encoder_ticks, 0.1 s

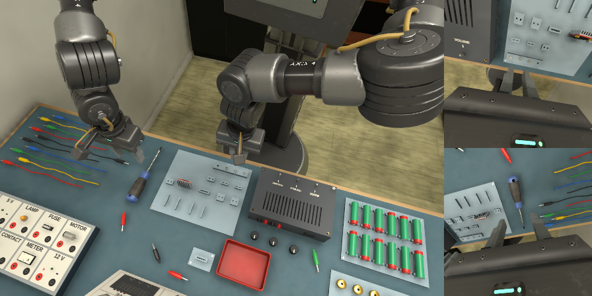R joints 101 14 -122 75 -64 18 -40, 614 -183 148, 0 0 -100, 20 -98 0, 52. L joints 95 6 -114 104 -66 0 18, 455 56 107, 0 0 -100, 20 -98 0, 19. Torso joints 780. Base. Camera 777 200 719, -45 -28 -85, -50 86 -2
3194,2208,657,2897,1324,2248,1594,52,3129,2116,755,3226,1294,2043,2252,19,780,0,0,2048

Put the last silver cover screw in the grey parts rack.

3194,2208,657,2897,1325,2247,1593,52,3134,2172,750,3288,1293,2024,2252,19,780,0,0,2048
